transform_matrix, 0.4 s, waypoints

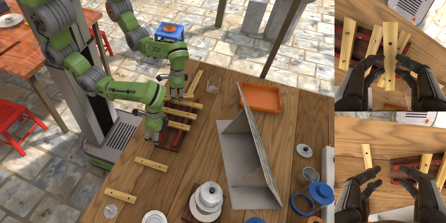R 461 -277 111, 0 1 -100, -5 100 1, 39, tips 18 -28 147, 18 28 146, -18 28 146, -18 -28 147. L 464 -32 101, -1 1 -100, -42 91 1, 23, tips 19 19 146, 18 -20 146, -18 -20 146, -18 19 146. Base. Camera 673 -723 895, -21 58 -79, 94 34 0
right matrix: -0.999 -0.053 0.003 0.461 -0.053 0.999 0.007 -0.277 -0.004 0.007 -1.000 0.111; gripper: 0.039; thumb: 0.018 -0.028 0.147; index: 0.018 0.028 0.146; middle: -0.018 0.028 0.146; ring: -0.018 -0.028 0.147
left matrix: -0.910 -0.415 -0.010 0.464 -0.415 0.910 0.007 -0.032 0.006 0.011 -1.000 0.101; gripper: 0.023; thumb: 0.019 0.019 0.146; index: 0.018 -0.020 0.146; middle: -0.018 -0.020 0.146; ring: -0.018 0.019 0.146
base: 0.000 0.000 0.000

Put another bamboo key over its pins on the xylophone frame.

right matrix: -0.999 -0.053 -0.002 0.432 -0.053 0.999 -0.001 -0.393 0.002 -0.001 -1.000 0.108; gripper: 0.040; index: 0.018 0.027 0.146; middle: -0.018 0.027 0.146; ring: -0.018 -0.028 0.146
left matrix: -0.998 -0.064 -0.001 0.488 -0.064 0.998 0.003 -0.116 0.001 0.003 -1.000 0.093; gripper: 0.008; thumb: 0.019 0.009 0.142; index: 0.018 -0.007 0.141; middle: -0.018 -0.007 0.141; ring: -0.018 0.006 0.141
